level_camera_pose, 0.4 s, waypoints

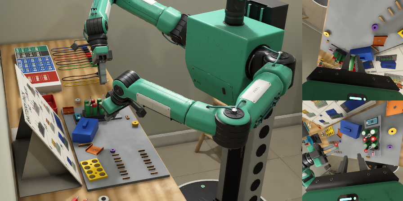R -159 738 1561, 16 83 -53, -24 56 79, 31. L -119 803 1407, -29 84 46, -71 13 -69, 17. Camera 1767, 1 46 89, 100 -3 0
R460684640516583447476556579031 L470701602471584546429513431017

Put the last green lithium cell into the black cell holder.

R459683640520574436478567571034 L466698613473576559413507451000
